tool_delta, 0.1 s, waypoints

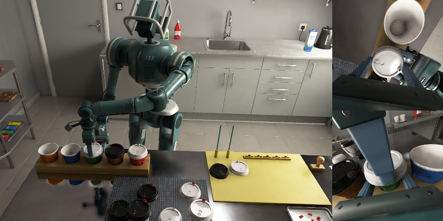R -323 831 947, -2 37 -93, -100 0 2, 63. L -324 782 940, -1 100 1, -12 -1 99, 82. Base. Camera 898, 1 52 85, 100 -3 0

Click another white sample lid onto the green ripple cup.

R499500501500500500493 L499499519501499500492 B500500500
